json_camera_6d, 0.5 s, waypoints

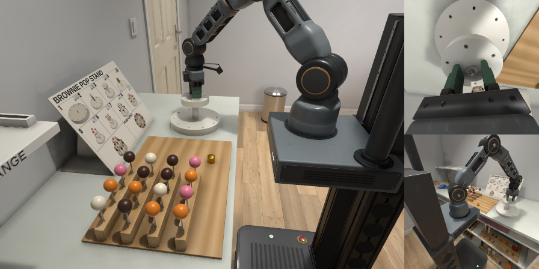R -29 -174 1078, 1 86 51, 26 49 -83, 38. Base. Camera 539, -1 -86 -50
{"arm": {"position": [-0.029, -0.174, 1.078], "rotation": [0.965, -0.137, 0.222, 0.261, 0.487, -0.833], "gripper": 0.038}, "base": [0.000, 0.000, 0.000]}

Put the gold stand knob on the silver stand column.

{"arm": {"position": [-0.024, -0.192, 1.040], "rotation": [0.923, -0.218, 0.317, 0.384, 0.472, -0.794], "gripper": 0.044}, "base": [0.000, 0.000, 0.000]}
